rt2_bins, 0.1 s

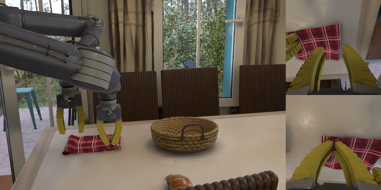R 494 115 791, 0 0 -100, -100 -3 0, 2. L 345 148 841, 0 0 -100, -100 -4 0, 51. Camera 503 -939 1225, 11 97 -22, 99 -12 -2

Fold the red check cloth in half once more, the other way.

0 128 128 130 128 128 128 247 128 128 128 128 128 128 139
